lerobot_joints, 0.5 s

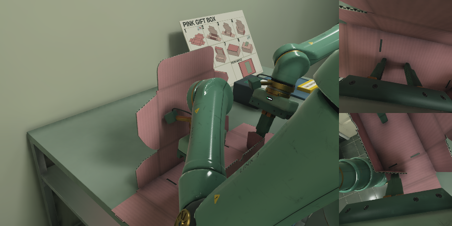R joints 69 49 -97 118 -133 64 155, 369 -123 869, 6 37 -93, 98 -17 -1, 0. L joints 30 16 -48 104 73 -132 100, 400 90 836, 9 0 -100, 1 -100 0, 50. Torso joints 370. Base. Camera 42 533 1290, 64 -62 -45, -70 -72 1
{"right_j1.pos": 69.1, "right_j2.pos": 48.7, "right_j3.pos": -96.5, "right_j4.pos": 118.1, "right_j5.pos": -132.6, "right_j6.pos": 63.6, "right_j7.pos": 155.4, "right_grip.pos": 0, "left_j1.pos": 29.8, "left_j2.pos": 15.6, "left_j3.pos": -47.6, "left_j4.pos": 104.1, "left_j5.pos": 73.4, "left_j6.pos": -132.1, "left_j7.pos": 100.3, "left_grip.pos": 45, "t1.pos": 369.7, "forward.pos": 0.0, "left.pos": 0.0, "turn_left.pos": 0.0}

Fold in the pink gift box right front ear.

{"right_j1.pos": 69.0, "right_j2.pos": 40.5, "right_j3.pos": -95.2, "right_j4.pos": 114.4, "right_j5.pos": -135.1, "right_j6.pos": 66.6, "right_j7.pos": 159.0, "right_grip.pos": 0, "left_j1.pos": 29.3, "left_j2.pos": 15.7, "left_j3.pos": -48.1, "left_j4.pos": 103.3, "left_j5.pos": 72.3, "left_j6.pos": -130.4, "left_j7.pos": 98.7, "left_grip.pos": 45, "t1.pos": 369.2, "forward.pos": 0.1, "left.pos": 0.2, "turn_left.pos": 0.0}
